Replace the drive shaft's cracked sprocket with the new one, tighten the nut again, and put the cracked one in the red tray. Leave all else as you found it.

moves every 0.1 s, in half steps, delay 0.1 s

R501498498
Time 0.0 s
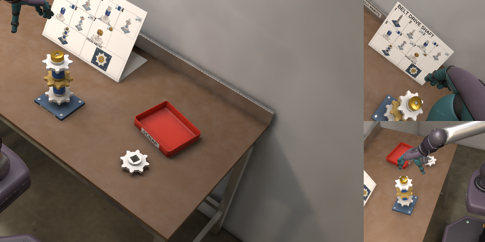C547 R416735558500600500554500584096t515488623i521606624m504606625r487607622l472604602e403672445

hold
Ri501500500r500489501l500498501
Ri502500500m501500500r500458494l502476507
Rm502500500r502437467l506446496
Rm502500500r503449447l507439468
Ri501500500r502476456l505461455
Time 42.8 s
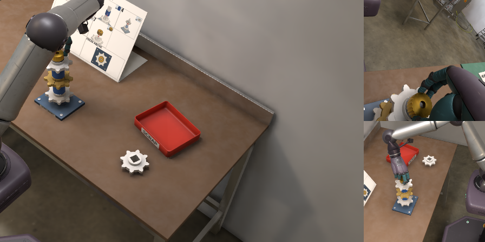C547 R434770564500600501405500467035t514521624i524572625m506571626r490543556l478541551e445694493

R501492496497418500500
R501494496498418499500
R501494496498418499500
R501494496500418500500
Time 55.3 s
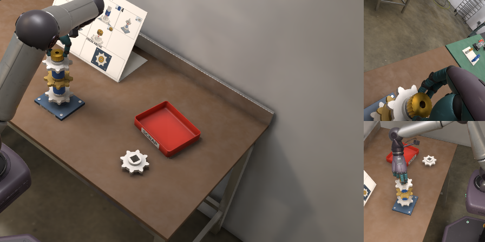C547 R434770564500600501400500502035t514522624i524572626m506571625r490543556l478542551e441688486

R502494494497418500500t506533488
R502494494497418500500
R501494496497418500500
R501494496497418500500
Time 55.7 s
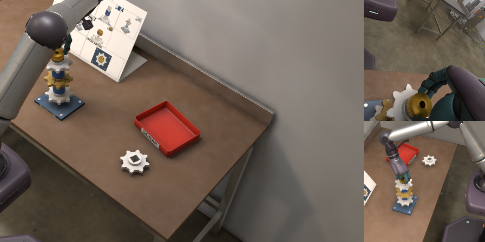C547 R434770564500600500410500456035t515521624i524572626m506571625r490543556l478542551e444695496

R502494494500418500500
R502494494500418500500
R502494494498418499500
R501494496498422499500
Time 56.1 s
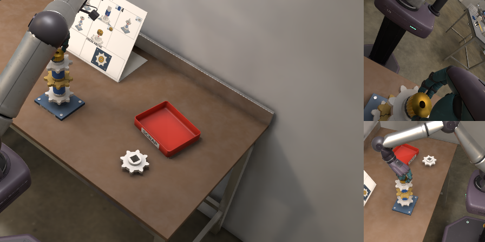C547 R434770564500600501440500420035t515521624i524572626m506571625r490543556l478542551e442700503

R501494496498444499500
hold
hold
hold
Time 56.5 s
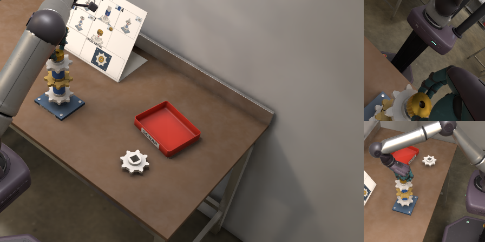C547 R434770564500600500461500408035t516521624i524572626m506571625r490543556l478542551e441701505

hold
R502498494
R502500494t503526493i498485496m500488496
Rt501509498i499495499m500496499
Rt500499500i500501500m500501500
Rt500497500i500504500m500503500
Rt500496500i500505500m500505500
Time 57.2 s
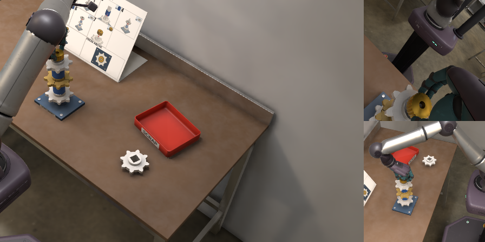C547 R434770564500600500461500408039t515518624i524573626m506572625r490543556l478542551e441701505

Rt500491500i500510500m500512500r500498504l501498502
R500500497t500493500i500507500m500509500r500499504l501497503
R500500497t500497500i500504500m500505500r500498507l501498506
R500500497500506500500r500500504
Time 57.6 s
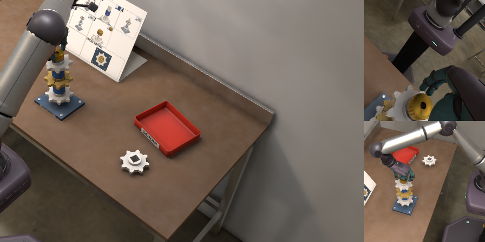C547 R435770564500600500461500408056t515511624i524582626m506582625r490542559l479539553e441701505

R500498497500536500500m500499500r500500504l500500503
R501498496500574500500r500500502l500500502
R502498497500602500500r500500502l500500502
R502498497500614500500
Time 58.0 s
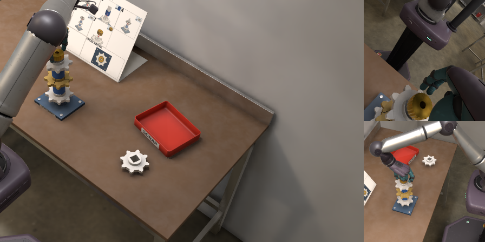C547 R434770564501600500440500420055t515512624i524582626m506582625r490541564l479539558e443699502

R501498498502618501500r500499501l500500501
R501498498502618501500r500499501e496450429
R501498498502618501500
R501498498502618501500
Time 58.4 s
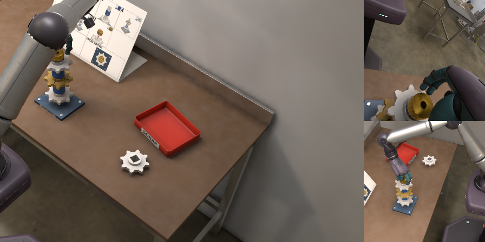C547 R434770564501600500402501482055t515512624i524582626m506581625r490540566l478539559e443692491

R501498498502620501500
R502498497502620501500
R502496497502620501500
R502496497502618501500
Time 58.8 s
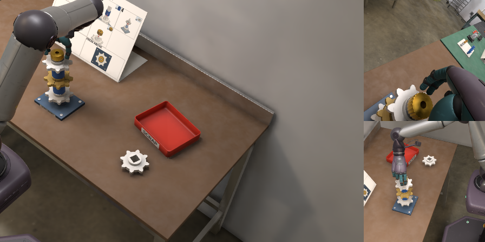C547 R434770564500600499412500548055t515512624i524582626m506581625r490540566l478539559e435682478

R502496497501618498500
R501498496501618498500
R500498497501612498500
R500500497503606500500
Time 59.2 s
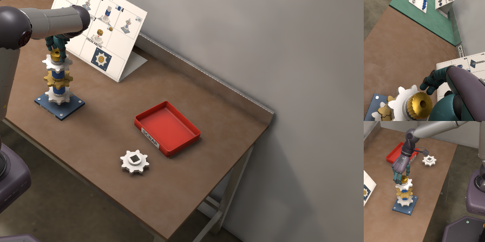C547 R435770564500600499454501589055t515512624i524582626m506581625r490540566l478539559e421675468

R501498498503594500500
R500498497501582498500
R500496497501572498500
R500498497501568498500
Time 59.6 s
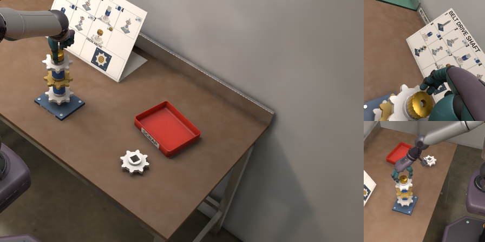C547 R435770564499600499506501600055t515512624i524582626m506581625r490540566l478539559e412673465

R501496498501566498500
R500498497501566498500
R500496500501564498500
R501496498501570498500
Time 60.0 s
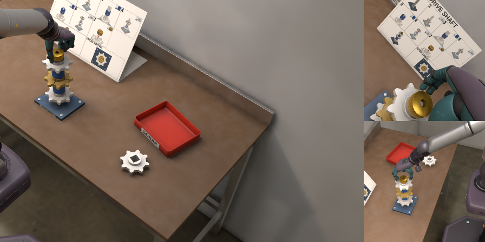C547 R435770564500600499542501591055t515512624i524582626m506581625r490540566l478539559e406673465

R501496498501580498500
R501496498501592498500
R501498498501604498500
R501498498501612498500
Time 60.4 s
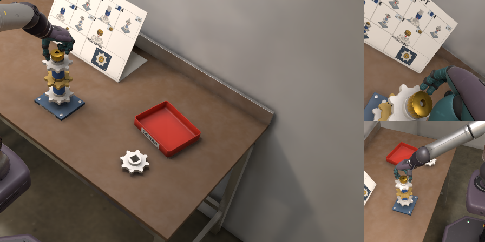C547 R435770564499600499578501562055t515512624i524582626m506581625r490540566l478539559e402674470

R502498497501616498500
R501498498501618498500
R500498497498618499500
R500500497497618500500
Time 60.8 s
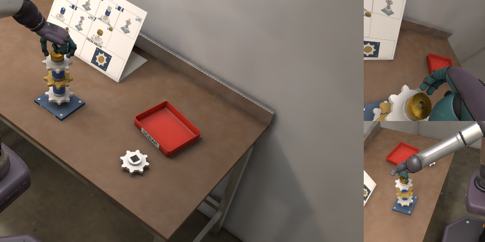C547 R435770564500600501600500493055t515512624i524582626m506581625r490540566l478539559e397678484

R498500496499618502500
R498502496499618502500
R498502496499618502500
R500502497499618502500
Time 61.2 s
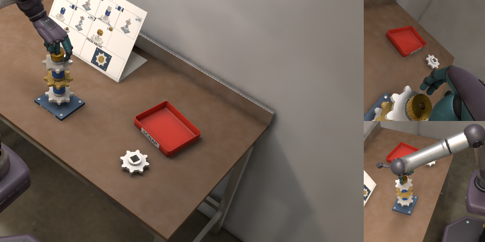C547 R435770564501600501579500438055t515512624i524582626m506581625r490540566l478539559e395686500

R500502497500618503500
R500502497500612503500
R501500496499580504500
R500500497499544504500
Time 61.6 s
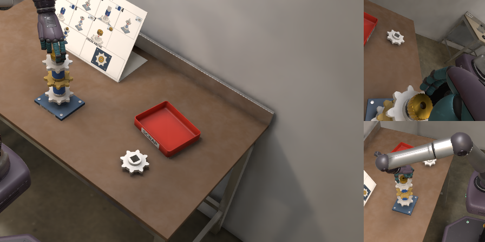C547 R435770564502600500525500403055t515512624i524582626m506581625r490540566l478539559e399694510

hold
Rt500505500i500495500m500495500
hold
Rt500505500i500495500m500495500
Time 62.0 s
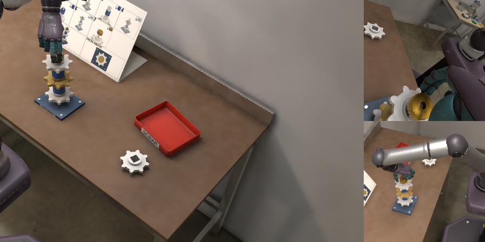C547 R435770564500600500513500401048t515515624i524578626m506578625r490540566l478539559e400695511

Rt500504500i500495500m500495500
Rt500504500i500495500m500495500
Rt500504500i500494500m500495500
Rt500499500i500494500m500495500
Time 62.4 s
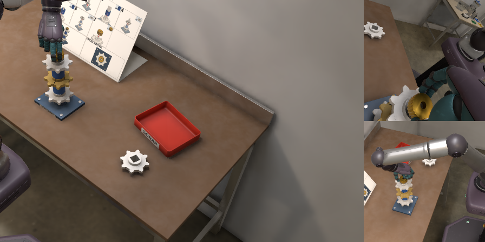C547 R435770564500600500513500401040t515518625i524573626m506573625r490540566l478539559e400695511

Rt500505499i500497499m500497499
Rt501519496i499492498m500492497r500500498l501500498
Rt503532491i498486496m500487495r500500497
Rt503534489i498484495m500485494l501501497
Rt503534489i498482495m500483494r500500497
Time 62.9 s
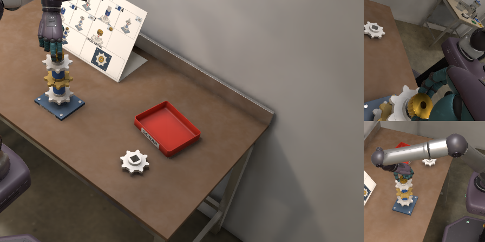C547 R435770564500600500513500401036t515521624i524571625m506571625r490540562l479540556e400695511

R501498496r500500497l501500498
Rl500500498
Rr500500497l500500498
hold
Rr500501497l500501498
R501498496500486500500
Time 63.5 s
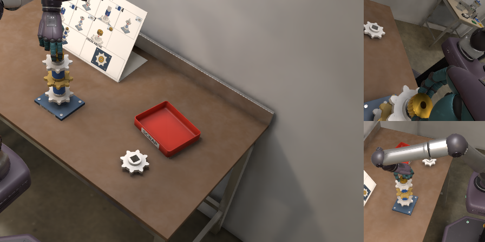C547 R435770564500600500513500401036t515521624i524571625m506571625r490540559l479540554e400695511

R501498496500460500500
R499498494500436500500r500501499l500501498
R501498496500422500500
R501496496500416500500
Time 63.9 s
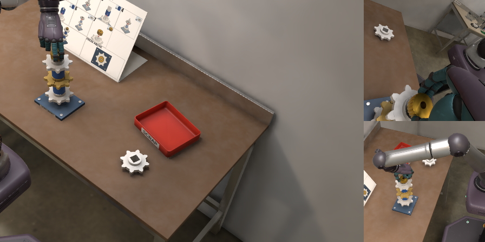C547 R435770564500600500541500409036t516520624i524570625m506570625r490542557l478541551e397692507

R501496496500414500500t503535488r499501499
R501496496500414500500
R500496497500414497500
R501496496500416497500
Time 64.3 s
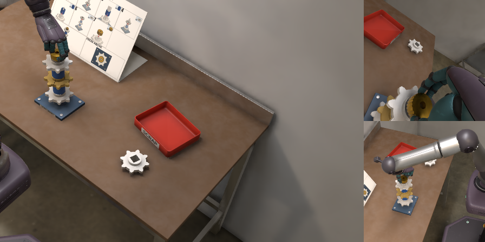C547 R435770564499600500579501439035t517520624i524571625m506570625r490542556l478542551e395685498

R501496496501416498500
R501496496500416500500
R501496498500414500500t500534488m500485494r500501500
R500496497500414500500
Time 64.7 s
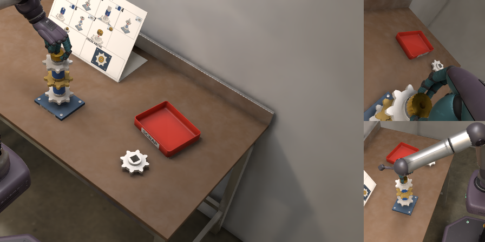C547 R435770564499600500598500482035t518520624i524571625m506570625r490542556l478542551e396679487

R500494497501414498500
R501494496501414498500
R501494496501414498500
R501494496500414500500
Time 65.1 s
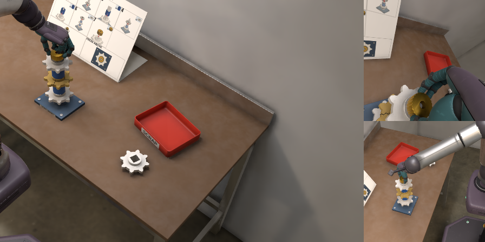C547 R435770564500600499597500525035t518521624i524571625m506570625r490543556l478542551e399675476

R501494496502416501500
R501494496502416501500
R499496494502416501500t499533489
R501494496503430500500
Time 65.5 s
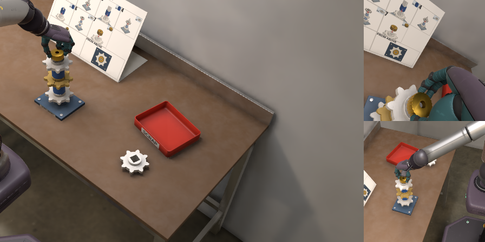C547 R435770564499600499574501567035t518521624i524572625m506571625r490543556l478542551e403673467

R501494496503456500500
hold
R502496497
R502498497500498500500
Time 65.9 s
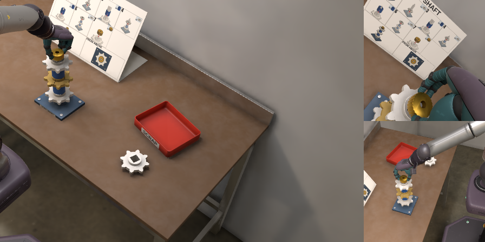C547 R435770564500600500554500584035t516521624i525571625m506572625r490543556l478542551e404673465

hold
hold
R502494497
R501490496
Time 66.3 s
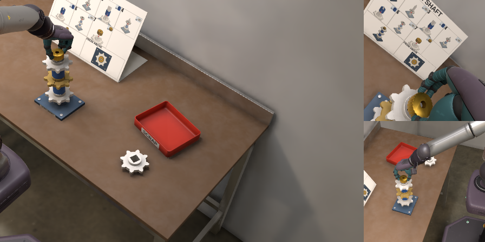C547 R435770564500600500554500584035t516521624i525571625m506572625r490543556l478542551e404673465

R502488494
R501488496
R501488496
R501486496
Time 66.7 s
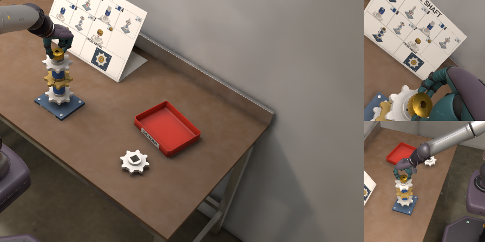C547 R435768564500600500554500584035t515521624i525571625m506572625r490543556l478542551e404673464

R501486496
R502486497
R502482497
R504476498
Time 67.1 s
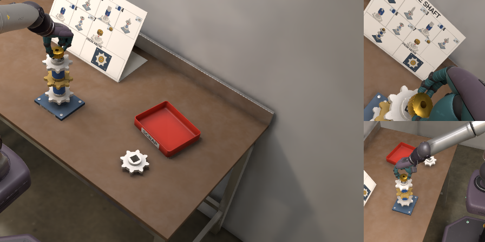C547 R435766564500600500554500584035t514521624i525571625m506572625r490543556l478542551e404672463

R503472500
R504470498
R502476497t504533489m499482494
R501486496
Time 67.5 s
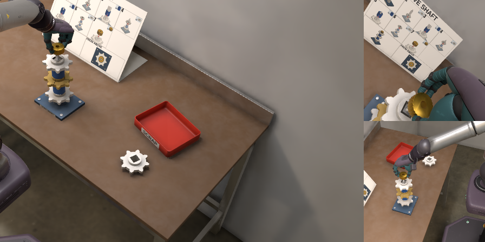C547 R435762564500600500554500584035t515521624i525571625m506572625r490543556l478542551e404672461

hold
hold
hold
hold
R507498488
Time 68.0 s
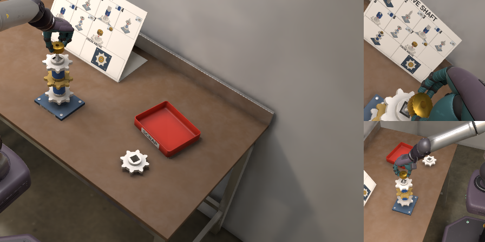C547 R435762564500600500554500584035t516521624i524571625m506571625r490543556l478542551e404672461

R514498478
R525498467
R531498459
R540498450
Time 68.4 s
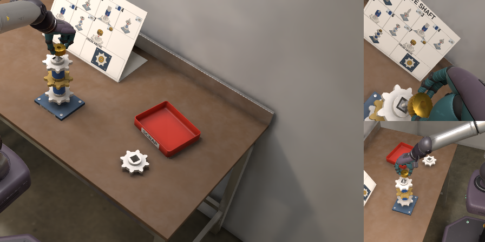C547 R439762559500600500554500584035t516521624i524571625m506571625r490543556l478542551e404672458

R544500443
R552500434
R558504431
R560514430
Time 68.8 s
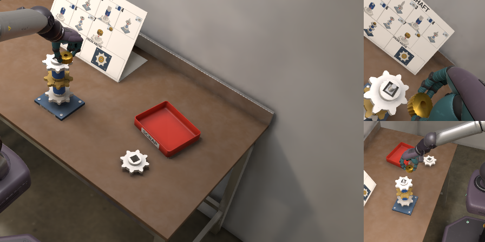C547 R448763549500600500554500584035t516521624i524571625m506571625r490543556l478542551e403672452

R554528436
R544548443
R536566449
R525582457
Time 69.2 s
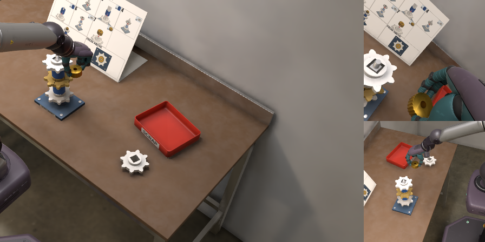C547 R454769541500600500554500584035t516521624i524571625m506571625r490543556l478542551e403672451

R521590463
R514590468
R515588471
R511576476
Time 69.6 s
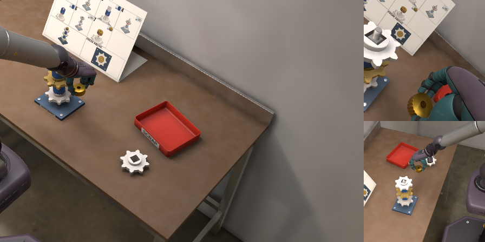C547 R457784535500600500554500584035t516521624i524571625m506571625r490543556l478542551e406672459

R510562480
R506552485
R505546486
R504552488e594518496
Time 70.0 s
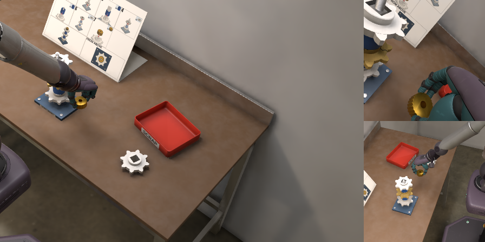C547 R458795533500600499554500584035t516521624i524571625m506571625r490543556l478542551e416673463

R503566490
R502578494
R500582497
R498578499
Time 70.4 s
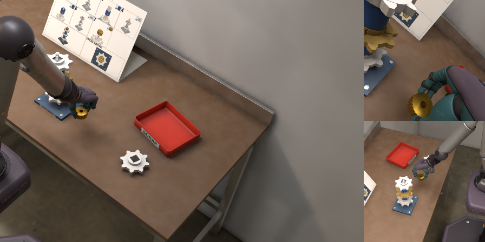C547 R459809532500600499554501584035t516521624i524571625m506571625r490543556l478542551e437679464

R497570498
R498560496
R497548498
R498540499e557544511
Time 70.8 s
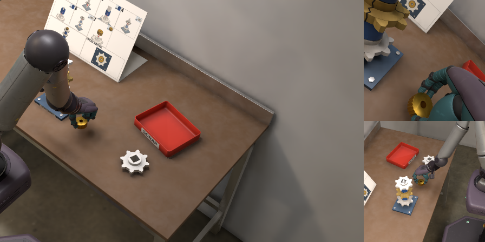C547 R459818532500600500554500584035t516521624i524571625m506571625r490543556l478542551e452688467

R497532500e547538508
R500526500e538532506
R500518500e525522507
R500514500e518516506
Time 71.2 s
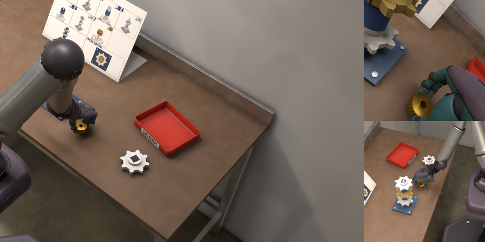C547 R459824532500600500554500584035t516521624i524571625m506571625r490543556l478542551e459694468

R500510500e511512506
R500508500e509512504
R498508499e509510504
R498506499e509510504
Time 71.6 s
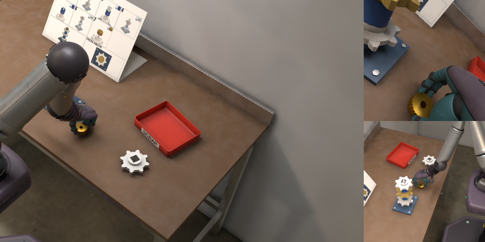C547 R459826532500600500554500584035t516521624i524571625m506571625r490543556l478542551e461696469

R498504499e505506504
Re503504502
R500500497
hold
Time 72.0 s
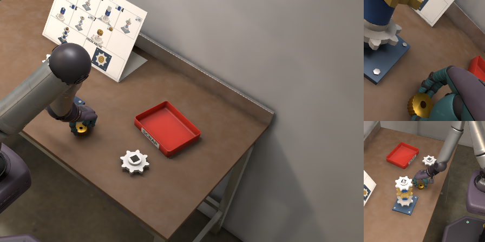C547 R459826532500600500554500584035t516521624i524571625m506571625r490543556l478542551e462696469

hold
R500500497t501527492i497485496m500486495
Rt500510498i499494499m500494498
Rt500499500i500501500m500501500
Rt500497500i501503500m500503500
Rt500496500i500505500m500505500
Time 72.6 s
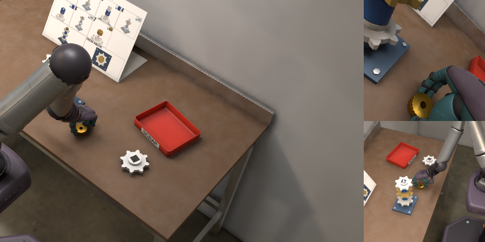C547 R459826532500600500554500584041t516518624i525574625m506574625r490543556l478542551e462697469

R498500499t500490500i500511500m500511500r500500503l500499501
Rt500492500i499509500r500498506l500498505
Rt500495500i499505500m501505500r500499504l500499504
Rr500498505l500500505
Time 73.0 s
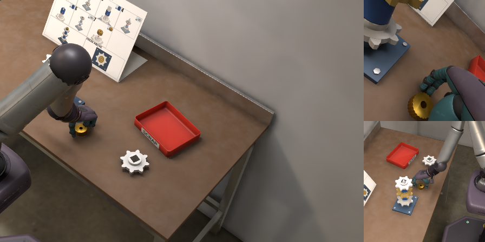C547 R459826532500600500554500584058t515510624i524583625m506583625r490542561l478540555e462697469

Rt500501500i500499500r500498504l501499504
Rl501499504
Rr500500502
hold
Rr500500501
